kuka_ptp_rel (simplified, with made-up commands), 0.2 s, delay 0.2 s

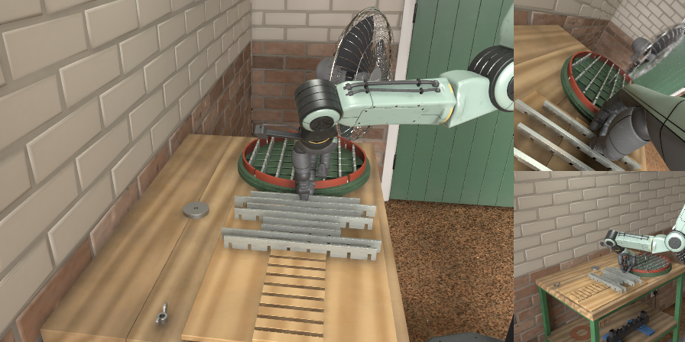R joints -1 14 78 -35 -103 105, 536 -112 36, 0 0 -100, -31 -95 0, 7, tips 19 43 148, 31 70 150, 8 69 150, -14 48 80. Torso joints 823. Base. Camera 776 733 514, -14 -88 -44, -99 16 -1

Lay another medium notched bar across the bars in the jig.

PTP_REL {A1 -0.05, A2 0.01, A3 -0.28, A4 0.04, A5 0.19, A6 0.19}
GRIP(8.2)
